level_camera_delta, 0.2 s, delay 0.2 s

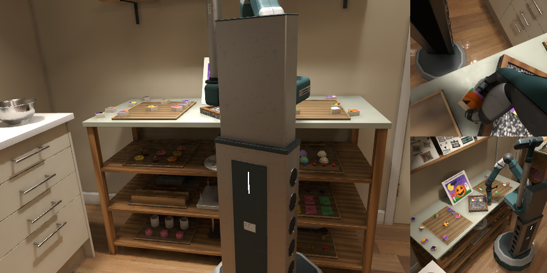R 220 342 1507, 60 80 5, -78 60 -18, 38, tips 15 19 124, 21 72 126, 4 72 125. Base. Camera 402, -2 31 95, 100 6 0

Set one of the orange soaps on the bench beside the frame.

R490512486497489500485t500509498i500494499m500498499 B500500500
